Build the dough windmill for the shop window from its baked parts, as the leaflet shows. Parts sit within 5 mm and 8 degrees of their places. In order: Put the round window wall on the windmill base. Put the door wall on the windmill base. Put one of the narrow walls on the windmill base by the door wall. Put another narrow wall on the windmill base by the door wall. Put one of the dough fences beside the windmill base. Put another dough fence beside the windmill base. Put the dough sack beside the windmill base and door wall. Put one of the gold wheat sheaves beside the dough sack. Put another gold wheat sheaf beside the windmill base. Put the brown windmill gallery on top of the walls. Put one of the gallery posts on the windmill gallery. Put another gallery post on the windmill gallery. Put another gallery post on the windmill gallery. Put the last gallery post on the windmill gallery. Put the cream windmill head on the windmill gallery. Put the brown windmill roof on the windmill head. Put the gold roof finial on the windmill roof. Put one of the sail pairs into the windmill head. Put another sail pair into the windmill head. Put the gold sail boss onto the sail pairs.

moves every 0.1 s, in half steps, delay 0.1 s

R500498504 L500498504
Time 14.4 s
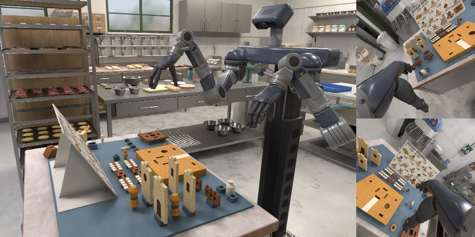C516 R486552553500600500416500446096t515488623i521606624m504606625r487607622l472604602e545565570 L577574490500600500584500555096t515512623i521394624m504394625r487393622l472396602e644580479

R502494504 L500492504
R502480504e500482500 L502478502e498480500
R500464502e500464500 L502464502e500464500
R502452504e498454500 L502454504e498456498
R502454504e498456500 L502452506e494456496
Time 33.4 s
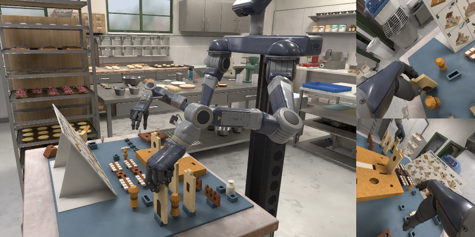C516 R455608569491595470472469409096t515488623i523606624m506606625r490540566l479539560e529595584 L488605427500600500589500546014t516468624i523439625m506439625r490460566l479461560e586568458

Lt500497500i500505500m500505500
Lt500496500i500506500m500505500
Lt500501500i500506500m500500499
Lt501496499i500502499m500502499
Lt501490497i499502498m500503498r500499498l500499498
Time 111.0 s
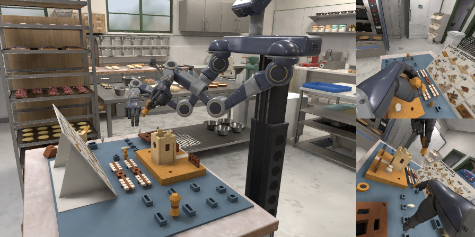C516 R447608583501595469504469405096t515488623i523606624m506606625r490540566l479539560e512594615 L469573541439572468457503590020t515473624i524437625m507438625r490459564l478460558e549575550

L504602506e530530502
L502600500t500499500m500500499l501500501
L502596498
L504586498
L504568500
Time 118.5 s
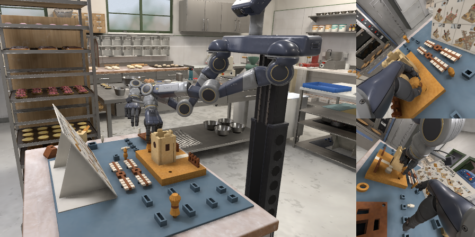C516 R447608583501595469504469405096t515488623i523606624m506606625r490540566l479539560e512593615 L468613541494599492471506595014t514469624i524441625m506439625r490457556l478458551e538557549

L506512498
L508514498
L508516496
L508516496
Lt500486496i498505498m500510495
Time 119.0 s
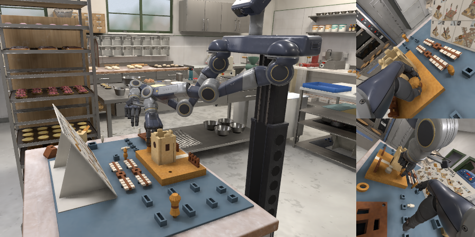C516 R447608583501595469504469405096t515488623i523606624m506606625r490540566l479539560e512593615 L468617541494599492471506595014t514469624i524441625m506439625r490457556l478458551e537556549

Lt500484495i498506498m500511495
Lt501481494m500511494
Lt501479493i499508497m500512494
hold
Re498500516
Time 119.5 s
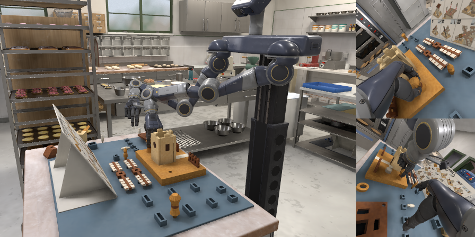C516 R447608583501595469504469405096t515488623i523606624m506606625r490540566l479539560e512593615 L468618541494599492471506595014t514469624i524441625m506439624r490457556l478458551e537556548

Re500500532 Li498508497
Re502498538
Re500496538
Re500496538
Re500494540
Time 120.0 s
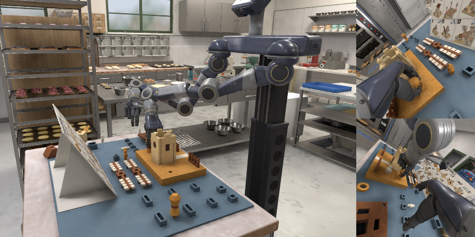C516 R447608583501595469504469405096t515488623i523606624m506606625r490540566l479539560e513593622 L468618541494599492471506595014t514469624i524441625m506439624r490457556l478458551e537556548

Re498492540
Re498490538
Re498488538 Lt501480494
R512498496500504500500e510496530 Lt500489497i499504499m500506497
R530498492500512500500e534518512 Lt500499500i500501500m500501500
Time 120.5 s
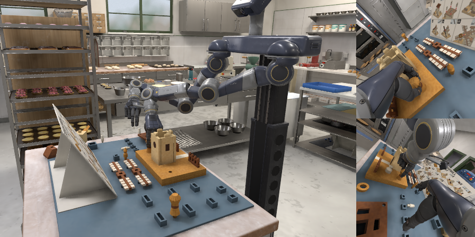C516 R447608583501595469504469405096t515488623i523606624m506606625r490540566l479539560e513591633 L468618541494599492471506595014t514469624i524441625m506439624r490457556l478458551e537556548

R550500486500522502500 Lt500501500i500499500m500499500
R566500480500530500500 Lt500503500i500498500m500498500
R574498476500534500500 L508498498t500503500i500496500m500496500
R576498476500536500500 Lt500506500i500491500m500492500r500501502l500501501
R578498476498536500500 Lt500514500i500483500m500485500r500501504l501502503
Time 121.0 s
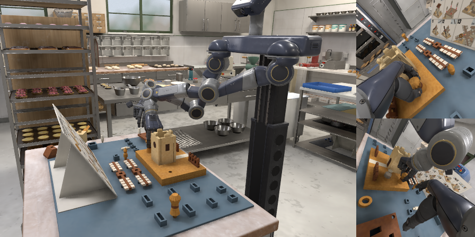C516 R460608579494595470483469406096t515488623i523606624m506606625r490540566l479539560e531601630 L468618541494599492471506595020t514473624i524438625m506437625r490457556l478458551e537556548

R578498476498536500500 Lt501514500i500483500m500485500l501503504
R576498476500534500500 Lr500501506l501501505
R574498478502534500500 Lr500500504
R568498476500528500500 Lt500501500m500498500r500500503l500500503
R556496480500522502500m502503499 Lr500500502
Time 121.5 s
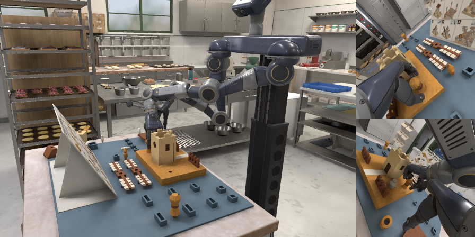C516 R480608573484595473451469418096t515488623i523606624m504604626r490540566l479539560e563606613 L468618541493599492471505596053t515488624i524419625m507419625r490459563l479461557e537557548

R536498488502514500500 Ll500500502
R516500496502506500500 Lr500500502
Lr500501501
R502500500m500499500 Lr500501501
L502488500
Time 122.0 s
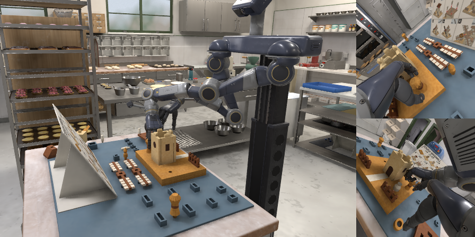C516 R487608571481595476442469425096t515488623i523606624m506607625r490540566l479539560e578603606 L469618541494599492471506595054t515488624i524419625m507418625r490459565l478461559e537556548

L502464504
L504440504
L508422504
L508410502
L506400500
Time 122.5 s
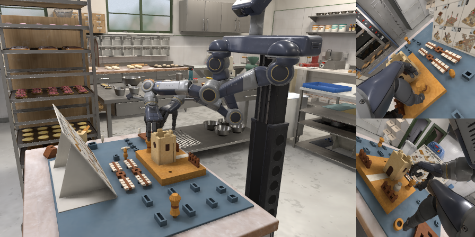C516 R488608571481595476442469424096t515488623i523606624m506606625r490540566l479539560e578603606 L468607542494599492471506595054t515488624i524419625m507418625r490460566l478461559e539558550

L506396490500502500500e500478518
L510402472500508498500e514486534
L518428446500516498500e522516530
L526470416500524498500e530552514
L533506398498528498500e536568506
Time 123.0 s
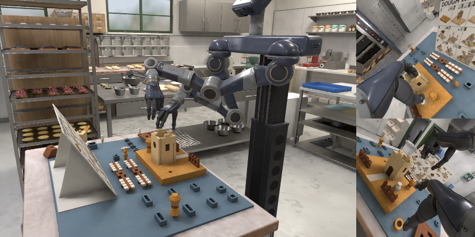C516 R487608571481595476442469424096t515488623i523606624m506606625r490540566l479539560e578603606 L470582537494600493477505597054t515488624i524419625m507418625r490460566l478461559e541557556

L533522392498528496500e536568492
L533528394498530496500e530566476
L531530396500530498500
L531530400500530498500
L533528398500530498500
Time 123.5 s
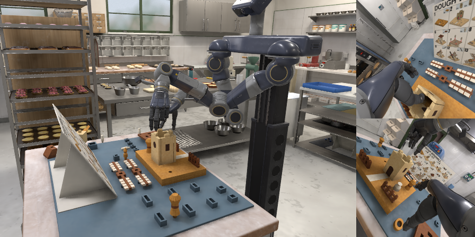C516 R487608570481595476442469424096t515488623i523606624m506606625r490540566l479539560e578602606 L478587509495600495505505600054t515488624i524419625m507418625r490460566l478461559e550575552

L533526398500530498500
L531526398500528498500
L531528400500528498500
L531528400500530498500
L531528400500530498500
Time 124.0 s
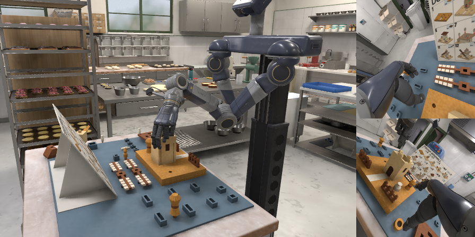C516 R488608570481595476442469424096t515488623i523606624m506606625r490540566l479539560e578602606 L486594481496600498532503595054t515488624i524419625m507418625r490460566l478461559e554586540

L531528400500530498500
L531526400500530498500
L531526400500528498500
L531528402500528498500
L528526406500528498500
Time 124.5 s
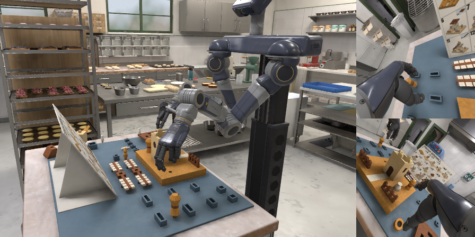C516 R488608570481595476442469424096t515488623i523606624m506606625r490540566l479539560e578602606 L493602453499600499557502582054t515488624i524419625m507418625r490460566l478461559e554589526

L526522416500526500500
L520518434500520500500
L514510456500514500500
L508502482
hold
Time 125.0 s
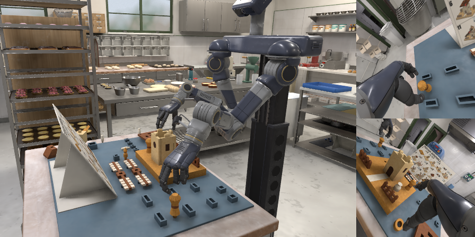C516 R488608570481595476442469424096t515488623i523606624m506606625r490540566l479539560e578602606 L499608432500600500574500568054t515488624i524419625m507418625r490460566l478461559e553586511

hold
hold
L500500502
L498500504
hold
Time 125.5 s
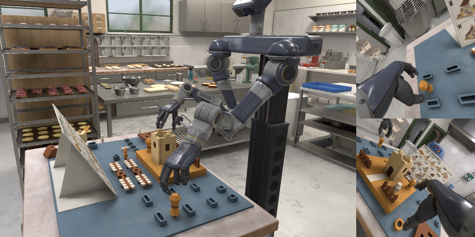C516 R488608570481595476442469424096t515488623i523606624m506606625r490540566l479539560e578602606 L499608432499600500574500568054t515488624i524419625m507418625r490460566l478461559e553586511

hold
L500502502
L500522502
L500544500
L500556500
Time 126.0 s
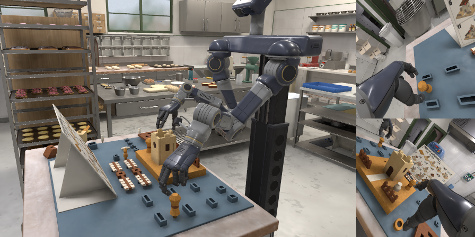C516 R488608570481595476442469424096t515488623i523606624m506606625r490540566l479539560e578602606 L499610432500600500574500567054t515488624i524419625m507418625r490460566l478461559e554587511

L502556500
L502544502
L502530502500500500500e502504506
L502516502
hold
